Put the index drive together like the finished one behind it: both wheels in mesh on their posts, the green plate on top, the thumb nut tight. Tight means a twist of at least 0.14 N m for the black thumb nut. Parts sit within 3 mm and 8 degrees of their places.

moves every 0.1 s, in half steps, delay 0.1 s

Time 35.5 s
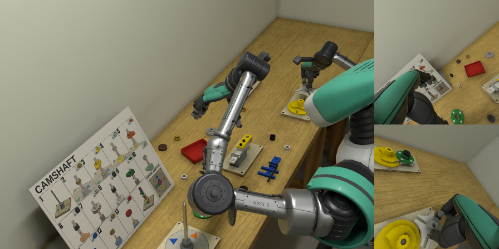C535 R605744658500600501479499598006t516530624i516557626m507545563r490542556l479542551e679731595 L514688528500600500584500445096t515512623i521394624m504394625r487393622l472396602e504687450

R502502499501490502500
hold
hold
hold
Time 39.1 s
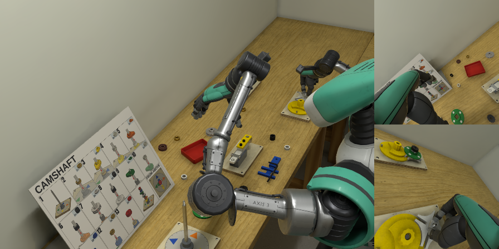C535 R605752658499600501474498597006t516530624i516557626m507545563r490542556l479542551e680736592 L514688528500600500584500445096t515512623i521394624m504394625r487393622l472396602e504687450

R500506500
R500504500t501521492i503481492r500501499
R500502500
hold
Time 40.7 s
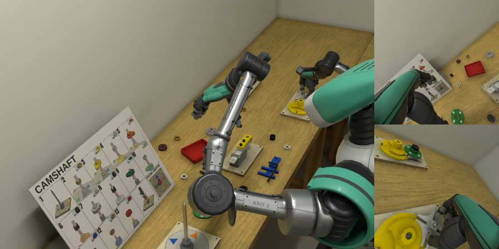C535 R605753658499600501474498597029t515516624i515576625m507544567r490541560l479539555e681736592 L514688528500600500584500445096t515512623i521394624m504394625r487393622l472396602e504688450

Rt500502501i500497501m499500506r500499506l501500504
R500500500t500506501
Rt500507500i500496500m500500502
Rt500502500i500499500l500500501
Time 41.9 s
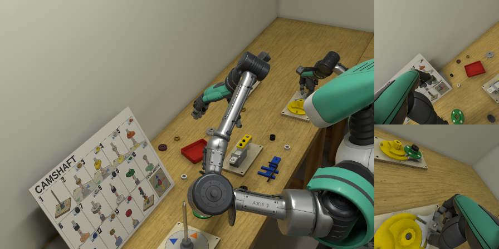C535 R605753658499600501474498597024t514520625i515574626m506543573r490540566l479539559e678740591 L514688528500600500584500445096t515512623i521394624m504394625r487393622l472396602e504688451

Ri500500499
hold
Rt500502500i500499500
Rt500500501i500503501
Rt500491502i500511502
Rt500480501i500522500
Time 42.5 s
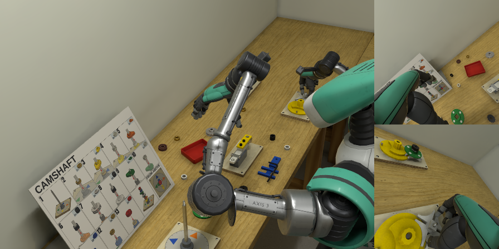C535 R605753658498600501474498597026t515518625i515576626m506543574r490540566l479539560e678740591 L514688528500600500584500445096t515512623i521394624m504394625r487393622l472396602e504688450

Rt500474499i500524499
Rt501482498i501520497
Rt500487497
hold
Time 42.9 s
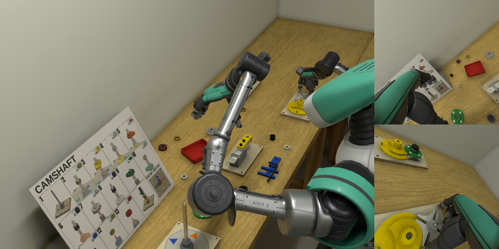C535 R605754658499600501474499597066t515493624i515603625m506543574r490540566l479539560e678741591 L514688528500600500584500445096t515512623i521394624m504394625r487393622l472396602e504688450

hold
hold
hold
Re496508500
Re486520497
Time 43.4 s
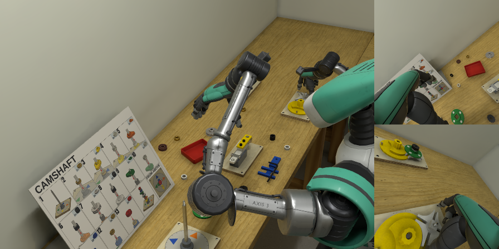C535 R605753658499600501474498597072t515488623i516605624m506543574r490540566l479539560e677741591 L514688528500600500584500445096t515512623i521394624m504394625r487393622l472396602e504688450

Re479530496
R500494500e477526496 L499498498
R502482499 L496500491
R501466497 L493498481500498500500e501492471
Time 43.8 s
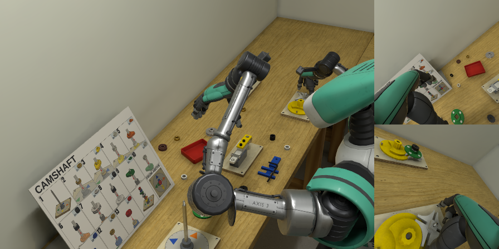C535 R605753658498600501474498597072t515488623i516605624m506543574r490540566l479539560e673745591 L514688528500600500584500445096t515512623i521394624m504394625r487393622l472396602e504688450

R499452496500498500500 L486500469500496500500e506488455
R489442494500494500500e491470527 L479500459500496500500e509486441
R472424483499488498500 L477496447500496500500e515482425
R451436464497484497500e482454546 L473508438499494498500e517492418
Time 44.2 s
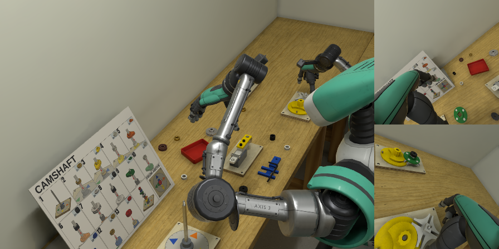C535 R604743657498600501471498596072t515488623i516605624m506543574r490540566l479539560e672740596 L510688521500600500585500447096t515512623i521394624m504394625r487393622l472396602e505686439

R429428453499482498500 L470492436501494502500e525482417
R423458442497480499500 L470502436500492500500e527492422
R426464444498478501500 L472494436500494500500
R430484444498478501500 L473500431500494500500e524514437
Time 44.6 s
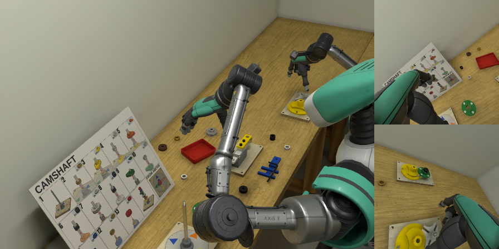C535 R590731647500600500459500591072t515488623i516605624m506543574r490540566l479539560e669727604 L504688508500600500587500451096t515512623i521394624m504394625r487393622l472396602e510684423

R426484444501476502500 L473496433500494500500
R422488441499476503500e491422521 L475498437500494500500
R432492448499478503500e475456519 L478498446500494500500
R441496455499482503500 L480498454
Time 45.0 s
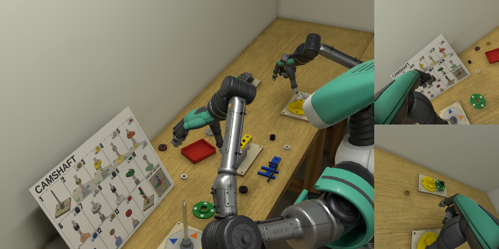C535 R576729636501600500445501584072t515488623i516605624m506543574r490540566l479539560e667714608 L499688495500600500589500454096t515512623i521394624m504394625r487393622l472396602e515687412

R440500453499482503500 L478500457498496501500
R435498444498480501500 L474500450498494501500
R430498433500476500500 L472500440500494500500
R429496425500474500500 L472498436500494500500
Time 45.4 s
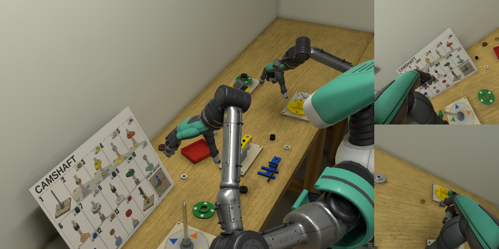C535 R564728626500600499435501576072t515488623i516605624m506543574r490540566l479539560e652723612 L494688486500600500591500458096t515512623i521394624m504394625r487393622l472396602e518691406

R430498422501474502500 L472498436500494500500
R431498424501474502500 L472500436500492500500
R433500423498474501500 L470502436
R437500424498474501500 L470500436500494500500
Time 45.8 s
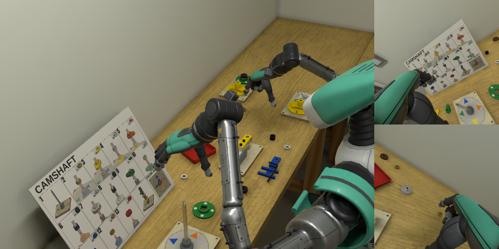C535 R550728611500600500422500562072t515488623i516605624m506543574r490540566l479539560e635728612 L489688473500600500592500462096t515512623i521394624m504394625r487393622l472396602e524695398

R439500423500474500500 L468500437498494501500
R444498419501474502500e435504487 L470500436498492501500
R446500414498476501500 L473500438500494500500
R448500413498476501500 L478500444500494500500
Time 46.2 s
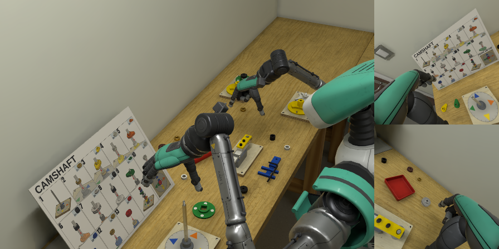C535 R537728594500600500412500547072t515488623i516605624m506543574r490540566l479539560e621729609 L482688460500600500594500466096t515512623i521394624m504394625r487393622l472396602e529698393

R449502415500474500500 L480500454
R449500415501474502500 L485500467500496500500
R449500415499474503500 L489498478
R451500416498474501500 L496498489
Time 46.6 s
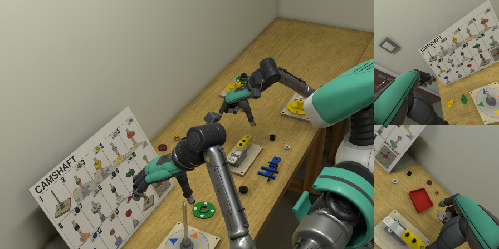C535 R527728577500600500405500531072t515488623i516605624m506543574r490540566l479539560e607730604 L479688451500600500595500468096t515512623i521394624m504394625r487393622l472396602e531700391

R454498417500474500500
R455502415501474502500
R455504410499476503500
R458510407498476501500
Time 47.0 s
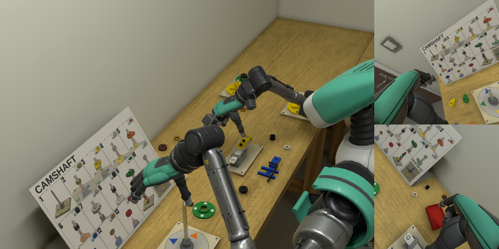C535 R517728560500600500401500513072t515488623i516605624m506543574r490540566l479539560e595729597 L478688450500600500595500469096t515512623i521394624m504394625r487393622l472396602e531700391

R460512406498476501500
R467518406501476502500e457496461
R469520407501476502500
R471524410498474501500e467486472
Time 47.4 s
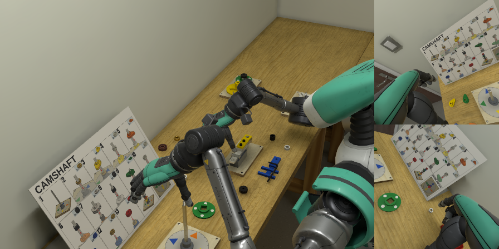C535 R509732541500600500400500497072t515488623i516605624m506543574r490540566l479539560e585729589 L478688450500600500595500469096t515512623i521394624m504394625r487393622l472396602e531700391

R473530416498476501500e473486476
R477540421498478501500
R481548426499482503500
R482554438499484503500
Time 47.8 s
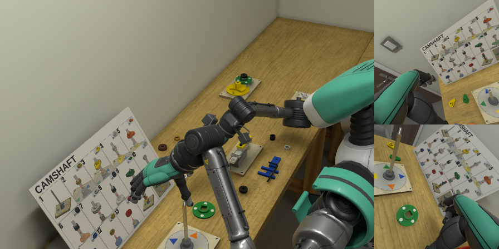C535 R504738524501600500402501480072t515488623i516605624m506543574r490540566l479539560e580728583 L478688450500600500595500468096t515512623i521394624m504394625r487393622l472396602e531700391

R485550452500488500500
R489542468500492500500
R494528479498494501500
R498514490
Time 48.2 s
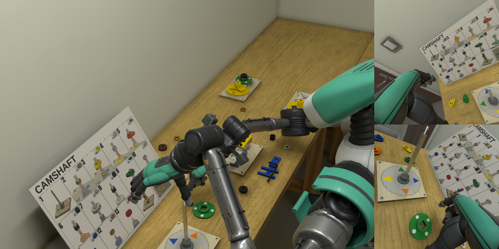C535 R501748515501600500404501473072t515488623i516605624m506543574r490540566l479539560e579732579 L478688450500600500595500468096t515512623i521394624m504394625r487393622l472396602e531700391

hold
hold
R500502500t500504501i499492501
R500506500t500509502i499486502
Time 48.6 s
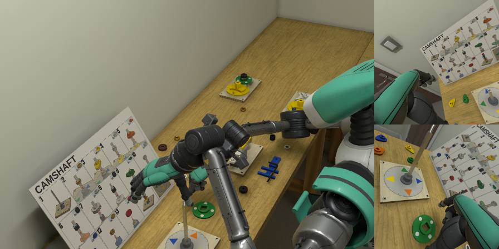C535 R501749514500600499404500472070t515488623i516603624m506543574r490540566l479539560e579732579 L478688450500600500595500468096t515512623i521394624m504394625r487393622l472396602e531700391

R500508500t500513501i499484497
R498510501501500502500t500512499i500487491
R497514499t500510495i500489485
R499518498t500510489i501490486
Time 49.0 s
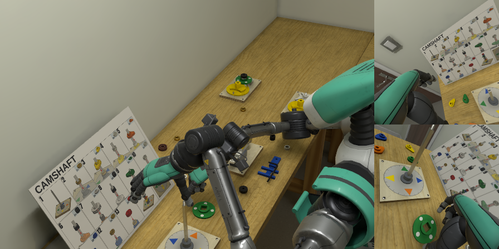C535 R501751514500600499404499472044t515504623i515583616m506543574r490540566l479539560e579733579 L478688450500600500595500469096t515512623i521394624m504394625r487393622l472396602e531700391

R499518498t501512484i501497493
R500518500t501508488i501497496
R498516501t500503499i501497498
R498514501t499499500i500499499
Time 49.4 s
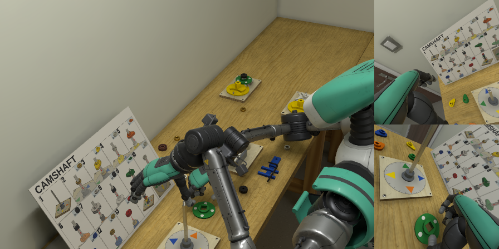C535 R500755514500600499404500472030t516515609i516576607m506543574r490540566l479539560e580735578 L478688450500600500595500469096t515512623i521394624m504394625r487393622l472396602e531700391

R498508501t499502499i500498500
R500506500t500508496i500495499m500500498r500501498l500500498
Rt501502496i500501500m500500501r499500500l501500500
Rt500502499i500498499m499500500l500500499
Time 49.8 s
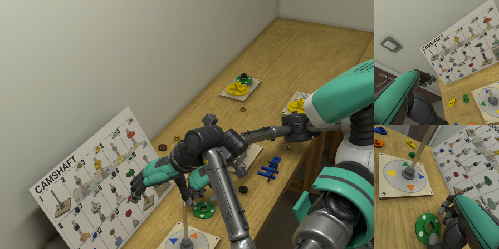C535 R500757514500600500404500472024t516520607i517573607m506543573r490540565l479539559e580736578 L478688450500600500595500469096t515512623i521394624m504394625r487393622l472396602e531700391

Rt500498499i499503501m500500501r500500501l500500501
Ri500502501
hold
Ri500501500
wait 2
R500500500
R500502500
R500504500502500499500
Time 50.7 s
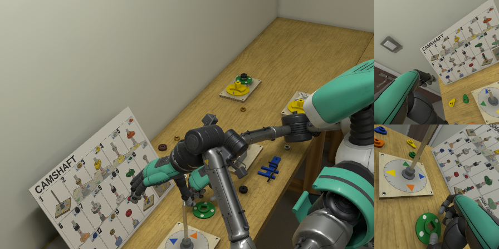C535 R500757514500600499404499472027t516518606i516576608m506543574r490540566l479539559e580736578 L478688450500600500595500468096t515512623i521394624m504394625r487393622l472396602e531700391

R502506499
R502508499
R503512501
R503512501
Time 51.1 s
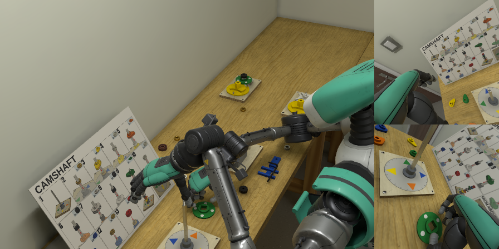C535 R500759514500600500404500472027t516518606i516576608m506543574r490540566l479539559e581736578 L478688450500600500595500468096t515512623i521394624m504394625r487393622l472396602e531700391

R502512499
R500510500
R500508500
R501504502
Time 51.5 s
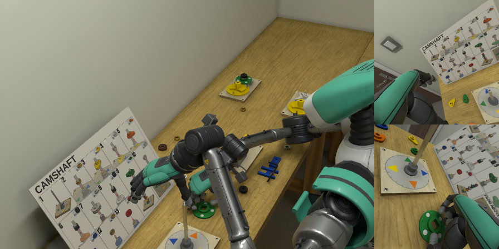C535 R500761514500600500404500472027t516518606i516576608m506543574r490540566l479539559e581737578 L478688450500600500595500469096t515512623i521394624m504394625r487393622l472396602e531700391

R501504502
hold
R503502501
R502502499
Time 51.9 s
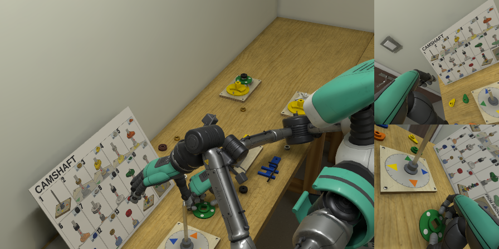C535 R500762514500600500404500472027t516518606i516576608m506543574r490540566l479539559e582738579 L478688450500600500595500468096t515512623i521394624m504394625r487393622l472396602e531700391

R500504500
R500504500
R501504502
R503504501
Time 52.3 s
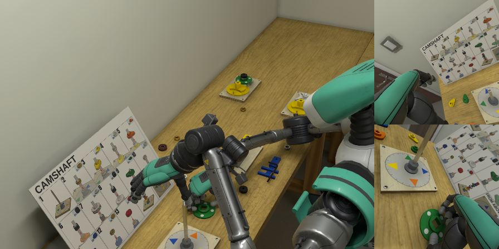C535 R500762514500600500404500472027t516518606i516576608m506543574r490540566l479539559e582738579 L478688450500600500595500469096t515512623i521394624m504394625r487393622l472396602e531700391

R502506499
R502506499
R500506500
R500504500
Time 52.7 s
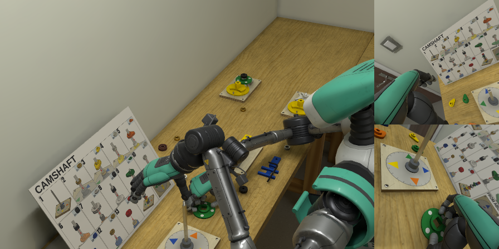C535 R501763514500600500404500472027t516518606i516576607m506543574r490540566l479539559e582739579 L478688450500600500595500468096t515512623i521394624m504394625r487393622l472396602e531700391

R500500500
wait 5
Rt500502500i500498501
Rt501505500i501495501
hold
Ri501495500
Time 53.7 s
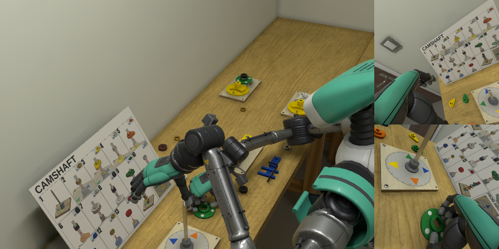C535 R501763514500600500404500472021t517521606i517572608m506543574r490540566l479539559e582739579 L478688450500600500595500469096t515512623i521394624m504394625r487393622l472396602e531700391

Rt500502500i500495500
Ri500495500
Rt500496500i500498500
Rt500501499
Rt500504499i500497499m500500497r500500497l500500498
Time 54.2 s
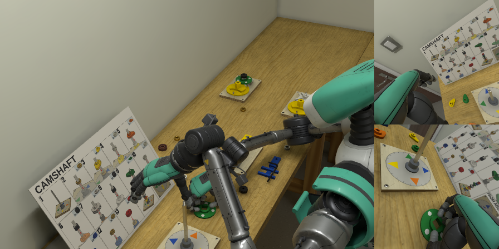C535 R501763514500600500404500472020t517521606i517568607m506543574r490540566l479539559e582739579 L478688450500600500595500468096t515512623i521394624m504394625r487393622l472396602e531700391

R500502500t500506499i500496498l501500497
Rt501506499i501495498m500500497r500500497
Ri501494498m500500497r500500497l501501497
Rm500500497r500500497
Rm500500497r500500497l500500498
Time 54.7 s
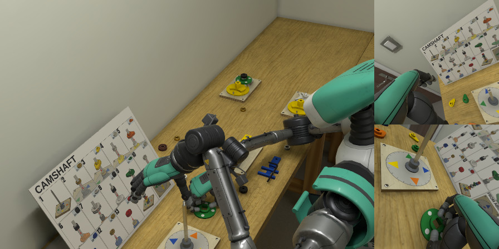C535 R501763514500600500404500472017t517524606i517568607m506544570r490540562l479540556e582739579 L478688450500600500595500468096t515512623i521394624m504394625r487393622l472396602e531700391

Rm500500497r500500497l500500498
hold
Rm500500497r500501497l500501498
hold
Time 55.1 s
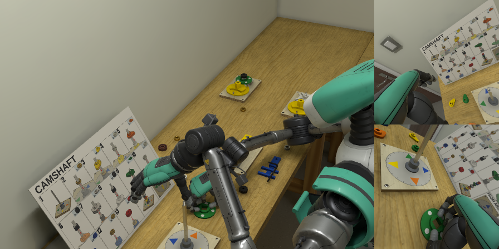C535 R501763514500600500404500472017t517524607i517568607m506544566r491540559l479540553e582739579 L478688450500600500595500468096t515512623i521394624m504394625r487393622l472396602e531700391

hold
Rt500504498m500501498r499501499l500501499
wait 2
R500498500r500502499
hold
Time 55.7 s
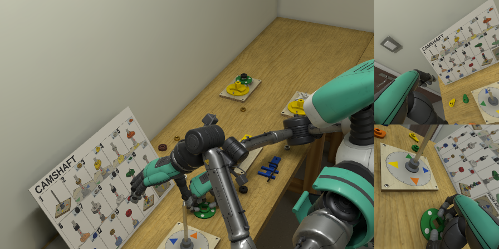C535 R501763514500600500404500472017t517524606i517568607m506545563r490542556l478541551e582739579 L478688450500600500595500469096t515512623i521394624m504394625r487393622l472396602e531700391

R500494500
R500490500
R502484499
R502484499
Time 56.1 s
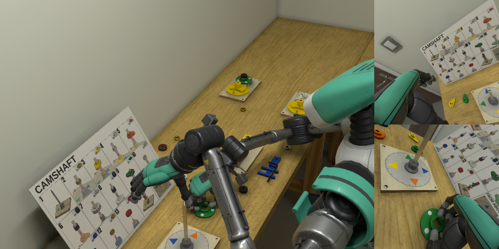C535 R501762514500600500404500472017t517524606i517568608m506545563r490543556l478541551e582738579 L478688450500600500595500469096t515512623i521394624m504394625r487393622l472396602e531700391

R502484499
R501484502
R501484502
R500486500
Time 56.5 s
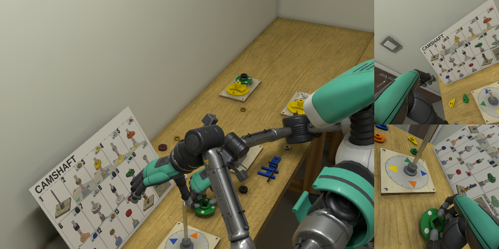C535 R501759514500600500404500472017t517524606i517568608m506545563r490543556l478541551e581737579 L478688450500600500595500468096t515512623i521394624m504394625r487393622l472396602e531700391

R500490500
R500494500
hold
hold
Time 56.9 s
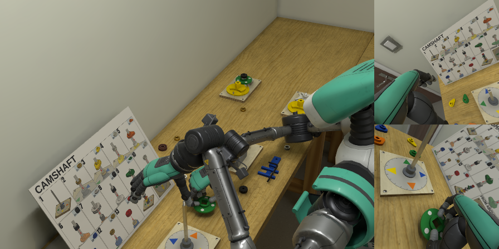C535 R501758514500600500404500472017t517524606i517568608m506545563r490543556l478541551e581736579 L478688450500600500595500468096t515512623i521394624m504394625r487393622l472396602e531700391

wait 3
R502500499
hold
hold
Rt499504498
hold
R500498500
R500486500
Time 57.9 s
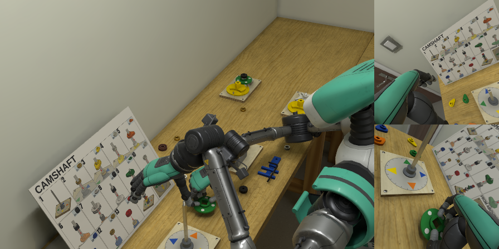C535 R501758514500600500404500472017t517524606i517568608m506545563r490543556l478541551e581736579 L478688450500600500595500469096t515512623i521394624m504394625r487393622l472396602e531700391

R500472500
R499458498
R501448502
R504436516500504500500
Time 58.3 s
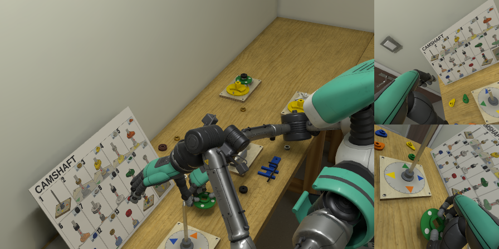C535 R501750514500600500404500472017t517524606i517568608m506545563r490543556l478541551e579733578 L478688450500600500595500469096t515512623i521394624m504394625r487393622l472396602e531700391

R511430532500508500500
R518432555500510500500
R524442572500510500500
R527458579500512500500
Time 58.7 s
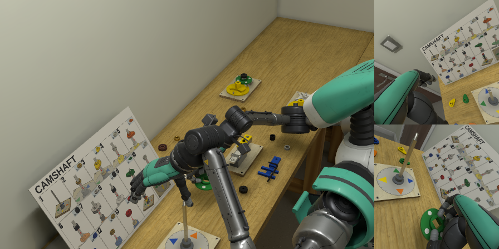C535 R504737524499600500403499478017t517524606i517568608m506545563r490543556l478541551e581729583 L478688450500600500595500468096t515512623i521394624m504394625r487393622l472396602e531700391

R529472579499512498500e534490547
R531482578501514497500
R532488580501514497500
R535492583500514500500
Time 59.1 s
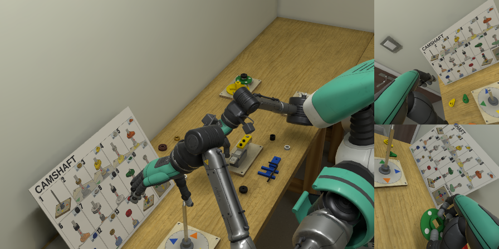C535 R510733540500600500401500487017t517524606i517568608m506545563r490543556l478541551e588728593 L478688450500600500595500468096t515512623i521394624m504394625r487393622l472396602e531700391

R539494586500514500500
R540496585500514500500
R542498582501514497500
R542498578501514497500
